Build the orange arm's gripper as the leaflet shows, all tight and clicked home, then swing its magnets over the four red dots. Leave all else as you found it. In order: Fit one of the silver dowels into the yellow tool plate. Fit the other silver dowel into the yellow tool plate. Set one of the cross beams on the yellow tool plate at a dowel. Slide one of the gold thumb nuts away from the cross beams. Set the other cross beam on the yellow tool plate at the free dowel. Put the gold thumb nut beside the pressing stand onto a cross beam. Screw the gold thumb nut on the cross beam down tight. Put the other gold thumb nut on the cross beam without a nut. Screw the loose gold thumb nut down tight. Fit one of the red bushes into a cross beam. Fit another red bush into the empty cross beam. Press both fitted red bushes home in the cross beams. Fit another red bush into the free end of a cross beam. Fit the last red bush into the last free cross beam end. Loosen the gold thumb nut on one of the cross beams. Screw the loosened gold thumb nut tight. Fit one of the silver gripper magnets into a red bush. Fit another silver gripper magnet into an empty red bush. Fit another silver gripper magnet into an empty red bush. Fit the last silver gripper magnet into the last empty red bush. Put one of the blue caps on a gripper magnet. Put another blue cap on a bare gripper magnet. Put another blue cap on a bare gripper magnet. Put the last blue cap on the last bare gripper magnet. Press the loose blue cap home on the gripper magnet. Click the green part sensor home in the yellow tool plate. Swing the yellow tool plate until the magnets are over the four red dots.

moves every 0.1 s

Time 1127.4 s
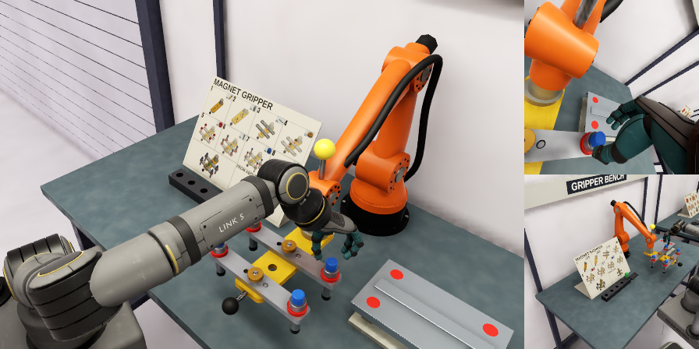C536 R538641386500600499598501519039t513513605i518565606m504564605e449604333

R501502500t500502500i500499500m500499500
Rt500505499i500496499m500498499
Rt499500500i500501500m500501500
Rt500499500
R500500501
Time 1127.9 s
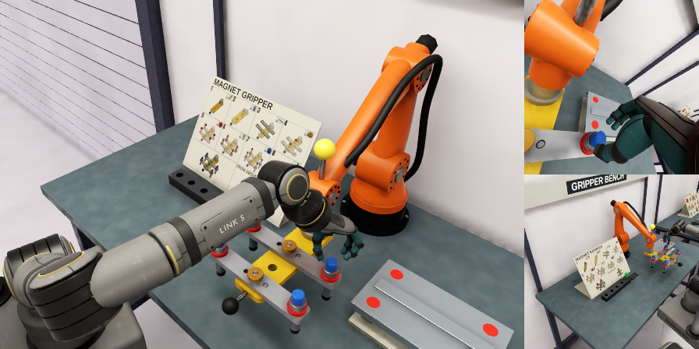C536 R538642386500600499598501519036t513515604i518564605m504564605e450604333

Rt500499500
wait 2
R501501499
R502502499
R502505499
R501507500
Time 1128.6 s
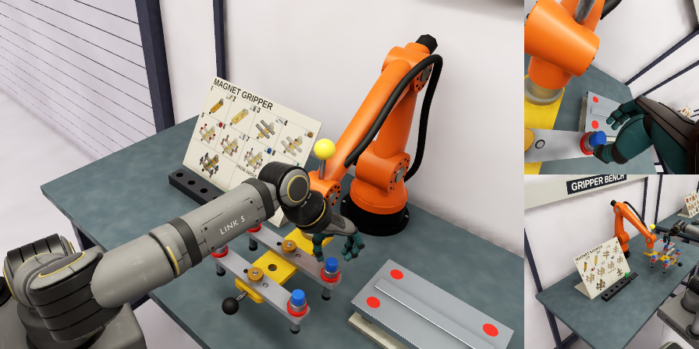C536 R538642386500600499598500519036t513515604i518564605m504564605e450604333

R500509500
R500509500
R500508500
R500506501
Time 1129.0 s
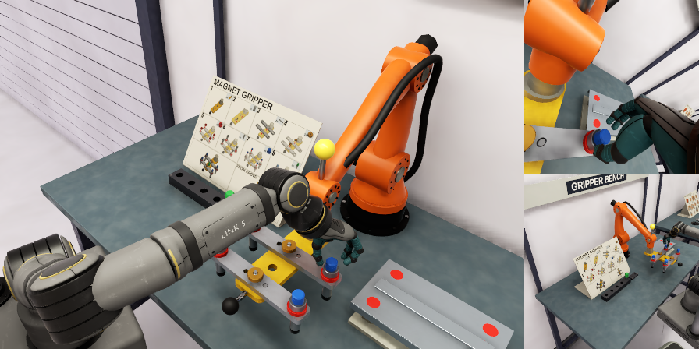C536 R538645386500600499598501519036t513515604i518564605m504564605e450604332

R500504501
R500503500
hold
hold
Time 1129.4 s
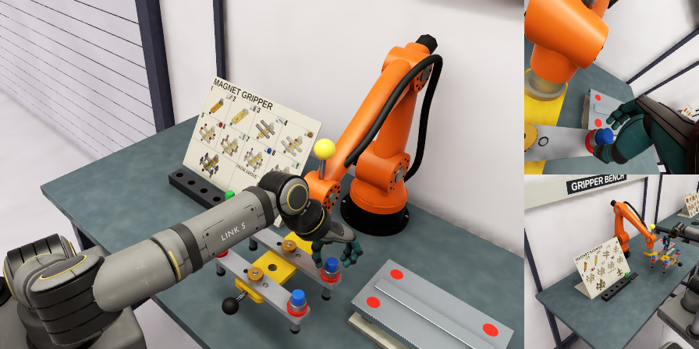C536 R538646386500600499598501519036t513515604i518564605m504564605e450605332

hold
Rt500503500i500498500m500498500
Rt500505500i500496500m500496500
Ri500496500
Rt500504500i500496500m500496500
Rt500504500i500496500m500496500
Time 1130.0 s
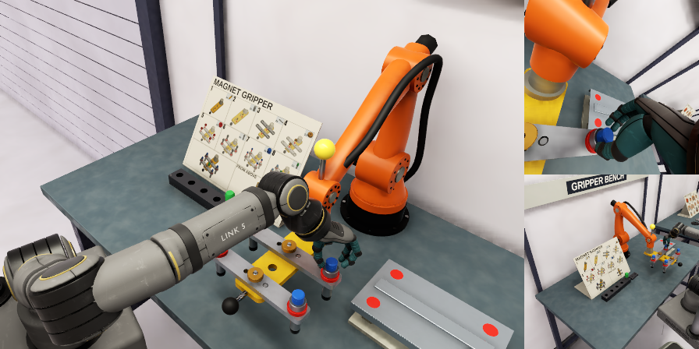C536 R538646386500600499598501519028t513519604i518560605m504560605e450605332

Rt500504500i500496500m500496500
Rt500504500i500496500m500496500
Rt500504500i500496500m500496500
Rt500499500i500496500m500496500
